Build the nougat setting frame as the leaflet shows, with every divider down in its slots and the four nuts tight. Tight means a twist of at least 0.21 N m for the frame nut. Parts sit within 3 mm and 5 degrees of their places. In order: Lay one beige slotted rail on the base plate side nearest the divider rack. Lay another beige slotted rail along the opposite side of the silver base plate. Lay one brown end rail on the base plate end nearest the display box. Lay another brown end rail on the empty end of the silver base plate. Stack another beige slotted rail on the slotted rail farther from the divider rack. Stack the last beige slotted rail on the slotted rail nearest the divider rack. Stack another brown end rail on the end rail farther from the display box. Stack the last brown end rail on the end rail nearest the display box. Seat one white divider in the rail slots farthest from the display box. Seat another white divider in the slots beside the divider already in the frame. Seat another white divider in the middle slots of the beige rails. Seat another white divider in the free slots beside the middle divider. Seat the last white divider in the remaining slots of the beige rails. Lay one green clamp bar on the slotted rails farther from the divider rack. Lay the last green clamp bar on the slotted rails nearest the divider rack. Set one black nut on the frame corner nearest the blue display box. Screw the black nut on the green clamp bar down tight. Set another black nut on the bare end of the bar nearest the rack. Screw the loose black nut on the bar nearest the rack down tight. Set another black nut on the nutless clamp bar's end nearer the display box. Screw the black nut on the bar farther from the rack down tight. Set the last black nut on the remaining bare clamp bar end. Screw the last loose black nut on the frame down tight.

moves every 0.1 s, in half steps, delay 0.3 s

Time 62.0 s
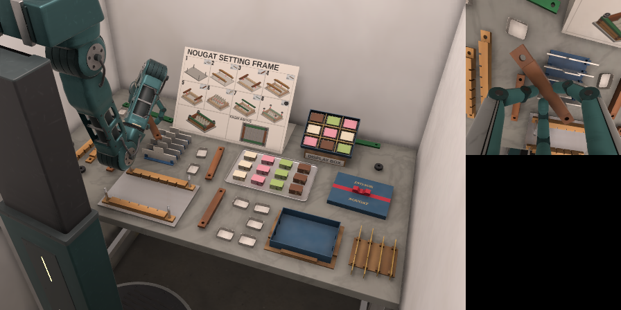C539 R429729564502600508576504435022t500482648i523513651m487507648e414707495

B445502463
B453502469
B463501474
B475501482
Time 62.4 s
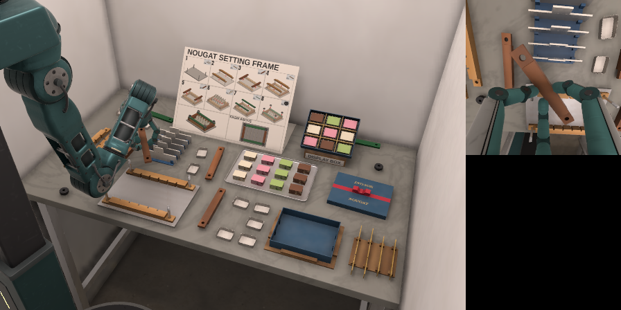C539 R426728536503600508566504425022t500482648i523513651m487507648e403707471

R502502506 B487500491
hold
hold
hold
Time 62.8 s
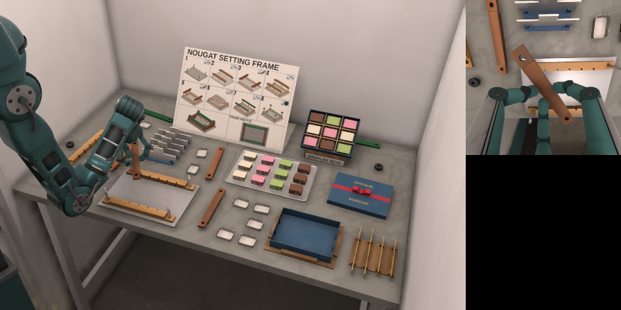C539 R422728522504600508561504421022t500482648i523513651m487507648e396707461

hold
hold
R509498492500502500500 B500500500
R524500486500504500500
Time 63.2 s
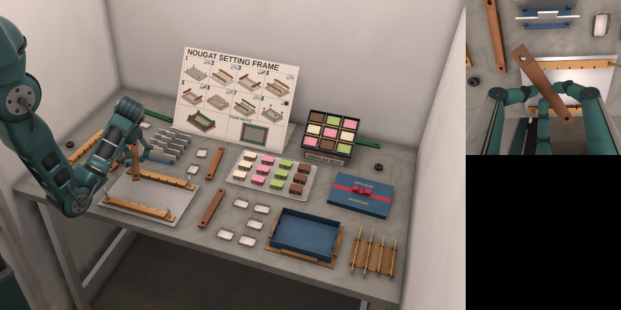C539 R423729523503600507561504421022t500482648i523513651m487507648e396707461

R544502475498514501500
R560502464494526502500
R572500456494536502500
R578500452493540500500
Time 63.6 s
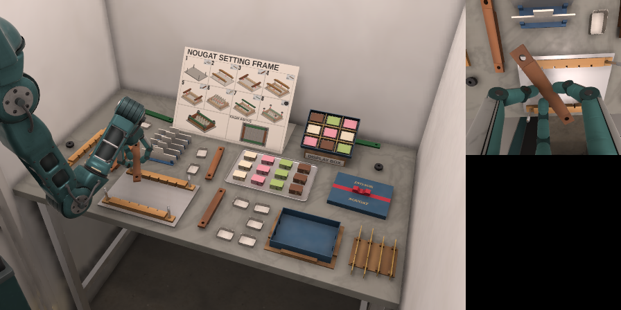C539 R426729520504600508559504419022t500482648i523513651m487507648e397707460

R578500452493540500500
R572500454494538499500
R560502460494532499500
R546504469494524499500
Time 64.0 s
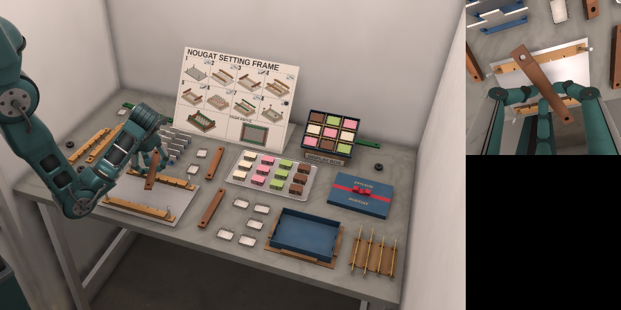C539 R442729511503600502535501406022t500482648i523513651m487507648e402707460

R539508476496514498500
R534514482499508498500
R521518488499504498500
R508518494
